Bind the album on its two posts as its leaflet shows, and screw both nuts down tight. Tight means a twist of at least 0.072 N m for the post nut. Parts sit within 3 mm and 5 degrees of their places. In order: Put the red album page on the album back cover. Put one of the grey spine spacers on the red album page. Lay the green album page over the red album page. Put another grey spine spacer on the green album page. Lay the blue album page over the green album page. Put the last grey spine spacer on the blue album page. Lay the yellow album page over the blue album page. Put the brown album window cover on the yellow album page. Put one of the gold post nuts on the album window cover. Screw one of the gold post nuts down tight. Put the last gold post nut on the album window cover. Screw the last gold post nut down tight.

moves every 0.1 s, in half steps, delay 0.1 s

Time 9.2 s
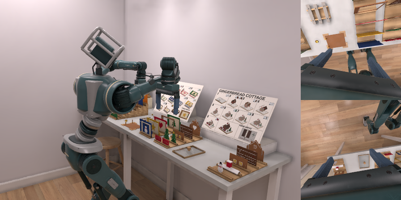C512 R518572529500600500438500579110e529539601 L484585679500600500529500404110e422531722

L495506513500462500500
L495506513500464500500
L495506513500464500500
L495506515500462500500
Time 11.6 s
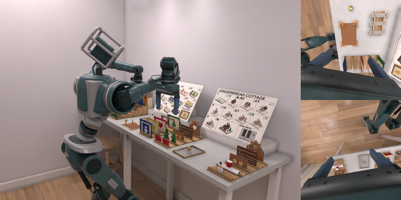C512 R518572529500600500438500579110e529539601 L478592697500600500593500536110e408529725

L500502502500492500500
hold
L500500500
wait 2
R498498500500500502500
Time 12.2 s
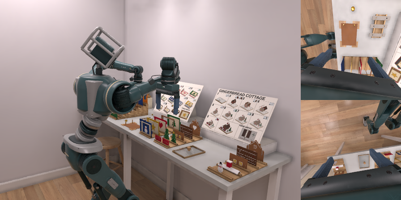C512 R518572529500600500438500579110e529539601 L478593698500600500592500539110e408529725

R491494496497502505500
R482490490492502510500e509518496
R474482486488504516500e514526493
R466474487486506519500e517534489
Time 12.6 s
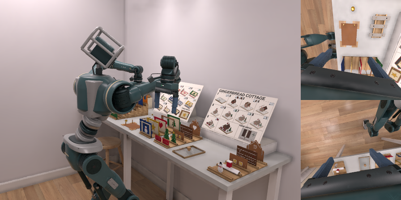C512 R515569527492600494440500580110e531542600 L478593698500600500592500539110e408529725

R456466486482508525500e519542486
R449454491479510532500e520548484
R447442499476512538500e521558480
R445432509473516541500e520562476
